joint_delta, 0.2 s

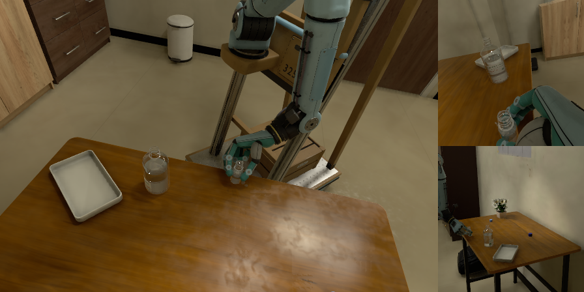R joints -65 45 10 132 84 -66 58, 551 321 36, 63 44 -64, 58 -82 0, 21, tips 15 26 125, 24 61 125, 7 64 126, -10 42 56, -22 42 51. Torso joints 524. Camera 880 635 576, -45 -55 -71, -83 55 10

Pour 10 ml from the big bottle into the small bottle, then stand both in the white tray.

R503481502507505502487485t501512497i499495499m500493498r500500500l501500501
